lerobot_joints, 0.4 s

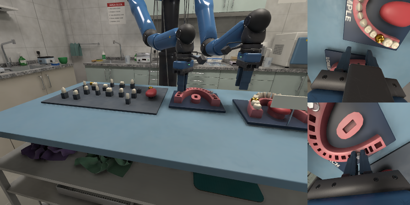R joints -39 38 60 0 -98 157, 522 148 962, 0 0 -100, 88 -47 0, 11. L joints 20 25 89 0 -113 70, 541 383 997, 0 0 -100, 100 0 0, 41. Torso joints 780. Base. Camera 1162 164 1151, -90 -21 -38, -23 97 0
{"right_j1.pos": -39.4, "right_j2.pos": 37.9, "right_j3.pos": 59.7, "right_j4.pos": 0.2, "right_j5.pos": -97.6, "right_j6.pos": 157.4, "right_grip.pos": 12, "left_j1.pos": 19.8, "left_j2.pos": 24.5, "left_j3.pos": 88.7, "left_j4.pos": -0.1, "left_j5.pos": -113.4, "left_j6.pos": 70.3, "left_grip.pos": 43, "t1.pos": 780.0, "forward.pos": 0.0, "left.pos": 0.0, "turn_left.pos": 0.0}

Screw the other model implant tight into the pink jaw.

{"right_j1.pos": -39.5, "right_j2.pos": 37.8, "right_j3.pos": 59.9, "right_j4.pos": -0.2, "right_j5.pos": -97.7, "right_j6.pos": 167.5, "right_grip.pos": 28, "left_j1.pos": 19.8, "left_j2.pos": 24.5, "left_j3.pos": 88.7, "left_j4.pos": 0.0, "left_j5.pos": -113.3, "left_j6.pos": 70.3, "left_grip.pos": 43, "t1.pos": 780.0, "forward.pos": -0.1, "left.pos": -0.1, "turn_left.pos": 0.0}
